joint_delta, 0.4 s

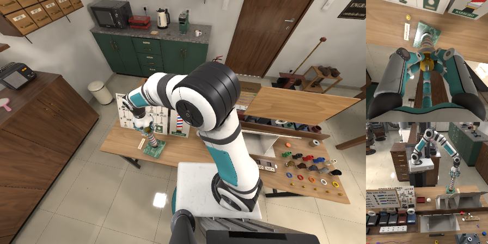R joints -53 26 104 0 50 -164, 374 421 286, 0 0 -100, -80 -61 0, 34, tips 0 -23 145, 24 -8 146, 15 20 146, -15 21 146, -25 -8 146. Torso joints 804. Base. Camera 10 191 937, 54 2 -84, 3 -100 0

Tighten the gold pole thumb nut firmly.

R501499502499499503478t500514493i479507488m487482488r514481488l521507489 B500500500
